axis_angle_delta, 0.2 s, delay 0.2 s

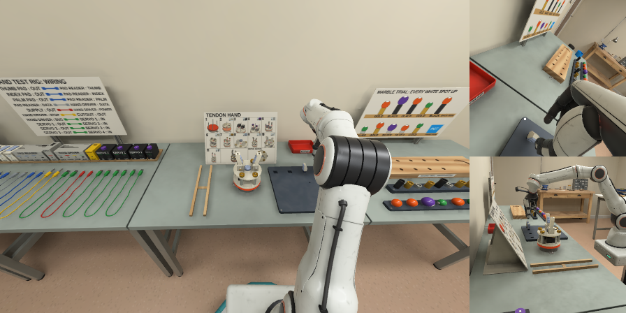R 679 -285 98, 0 0 -100, 5 -100 0, 18, tips 21 39 176, 22 94 178, 9 62 106, -14 57 94, -30 55 84. Base. Camera 28 157 620, 78 1 -62, 1 -100 0

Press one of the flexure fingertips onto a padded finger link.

position: 0.0 -0.1 -4.8; rotation: 0.01 0.13 -0.99 0.5; gripper: 1.8; thumb: 0.0 0.0 0.0; index: 0.0 0.1 0.0; middle: 0.1 0.0 0.0; ring: 0.0 0.1 -0.1; little: 0.0 0.0 0.0
base: 0.0 0.0 0.0
